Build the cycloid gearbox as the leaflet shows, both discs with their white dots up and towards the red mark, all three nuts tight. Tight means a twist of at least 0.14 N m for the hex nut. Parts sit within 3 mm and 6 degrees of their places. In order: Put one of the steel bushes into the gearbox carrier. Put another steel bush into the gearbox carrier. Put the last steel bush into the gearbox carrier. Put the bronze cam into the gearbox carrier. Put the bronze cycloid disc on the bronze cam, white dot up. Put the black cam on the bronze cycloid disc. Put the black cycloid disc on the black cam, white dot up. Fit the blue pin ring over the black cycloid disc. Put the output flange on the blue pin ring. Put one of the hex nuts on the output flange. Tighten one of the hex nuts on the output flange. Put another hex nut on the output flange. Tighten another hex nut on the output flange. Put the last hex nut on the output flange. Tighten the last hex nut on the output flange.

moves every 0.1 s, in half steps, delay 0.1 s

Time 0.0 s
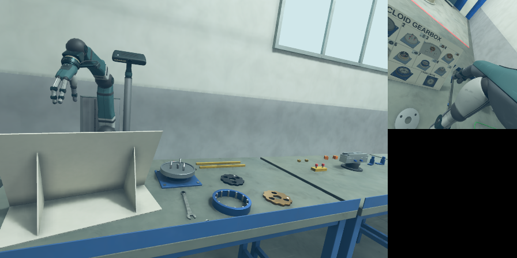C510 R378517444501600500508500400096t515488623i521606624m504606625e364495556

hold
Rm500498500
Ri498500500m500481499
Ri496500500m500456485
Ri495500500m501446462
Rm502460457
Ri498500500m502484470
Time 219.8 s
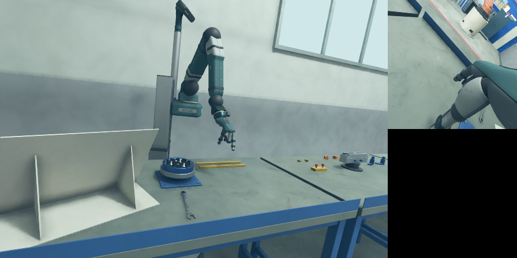C510 R540560496500600500547500412070t515488623i515604624m506543575e512423545

B437501477
B434502475
B432502474
B432502475
B433502476
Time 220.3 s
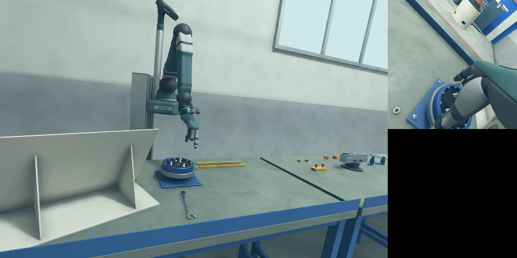C510 R500559491500600500540500408070t515488623i515604624m506543575e473423542

R500500500500502500500 B436501477
B440501479
R500500500500500500500 B446501479
B451501482
R503500501 B459501486
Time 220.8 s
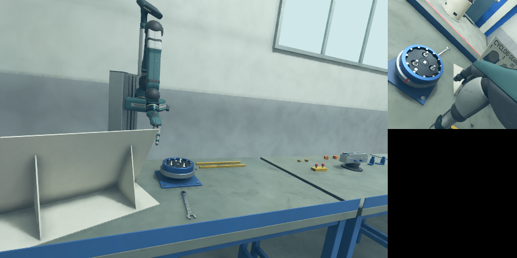C510 R453559489500600500531500405070t515488623i515604624m506543575e435423542

B468501489
B477500492
B487500496
hold
hold
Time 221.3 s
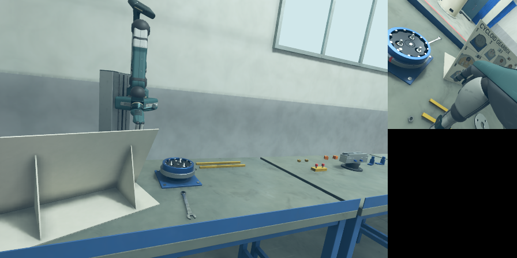C510 R436559489500600500527500404070t515488623i515604624m506543575e418423543

hold
hold
hold
hold
hold
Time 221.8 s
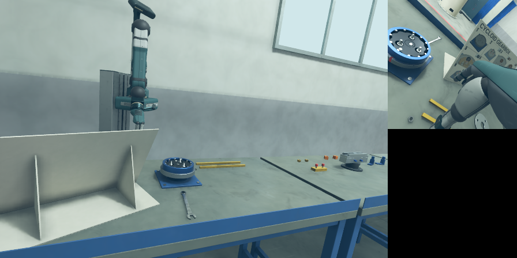C510 R437559489500600500528500404070t515488623i515604624m506543575e417423543

R482508489500506500500t501509501i500489501
R459518478500512500500t501511501i500487501
R437532464500518500500t500513500i500488498
R418540451500522500500t500511495i500490489
R406544447500524500500t500512489i501488483
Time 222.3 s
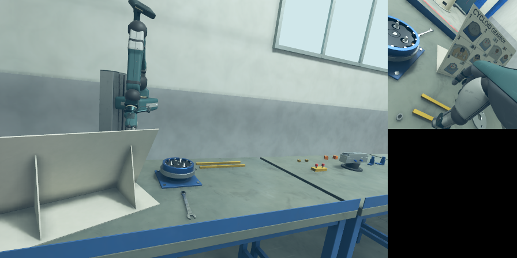C510 R429563485500600500520500402052t516500624i515590625m506543575e414427538

R402546446500524500500t501512484i501490486
R399546445498524501500t500510487i500497493
R399546445498522501500t500505493i500497498
R399546445501522502500t500503497
R398546446501520502500t500502499
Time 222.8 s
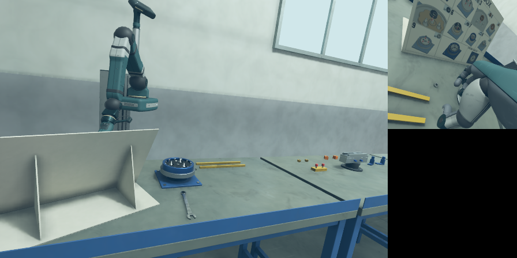C510 R402577468500600500495500400027t516517607i516576608m506543574e402439525

R403544448498518501500
R410540452498516501500
R429530463498512501500
R450520477498508501500
R475510489
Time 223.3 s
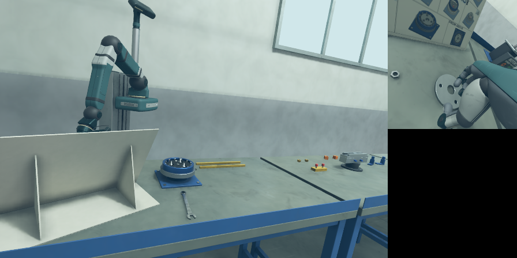C510 R380587455500600500480500402025t516519606i516575608m506543574e389453518

R491502497
R498500501500500500500
hold
R500500500499502498500
R501506497495512491500
R503514497490526482500
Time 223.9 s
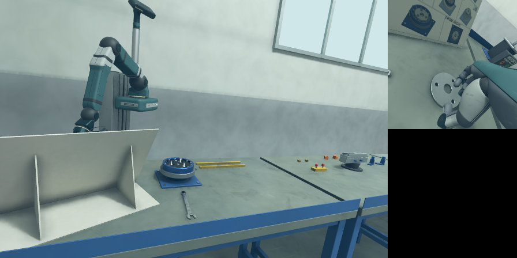C510 R378588454501600500479500402025t516519606i516575608m506543574e387455517

R504522494484540472500
R506528492480548465500
R506532492480544466500
R506532494484534472500
R503530497490520482500
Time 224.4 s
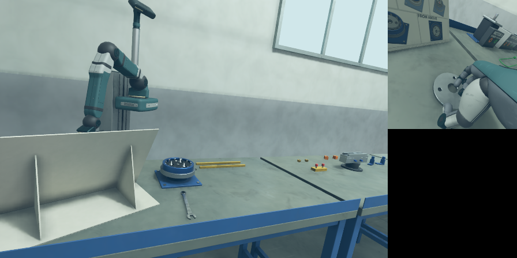C510 R380594452523596482446497416025t516519606i516575608m506543574e386462514

R500524500
R501514502
hold
hold
R500502500t501504500i501495500
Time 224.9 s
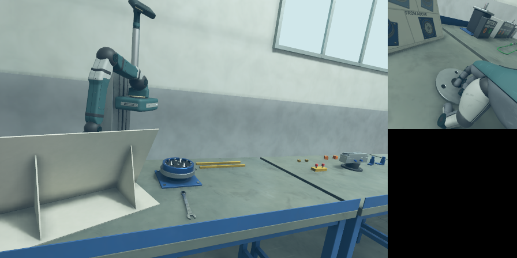C510 R381599451529593475438498421025t516519606i516575607m506543574e386468512

hold
R500502500i500498500
Ri499501500
Rt500501500
Rt500499500i500499500
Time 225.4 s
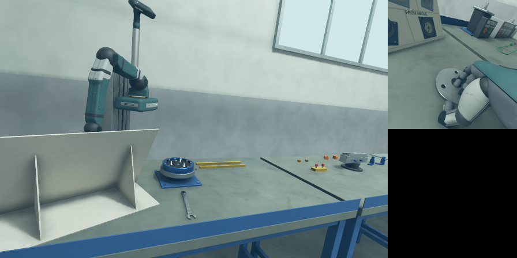C510 R381599451528593475438498421019t517523606i517572608m506543574e386468512

Rt500502499i501495499m500500499
Rt500507498i501490497m500500497
Rt501512496i502487495m500500497
Rt500508497i501490496m500500497
R499500503504492505500t501508498i502491497m500500497
R497500503512480517500m500500497
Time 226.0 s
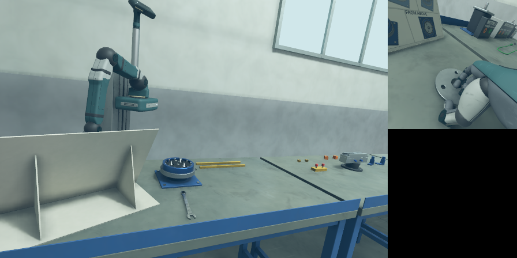C510 R381599451528593475438498421017t517525606i517570607m506544571e386468512

R494500502518466528500t500506499i501492498m500500497
R492500503520456534500t499505498i501494498m500500497
R491500503516454537500t498505498m500500497
R490500501511454534500t498504499i500496499m500500497
R494500500508466525500t498503499i500497499m500500497
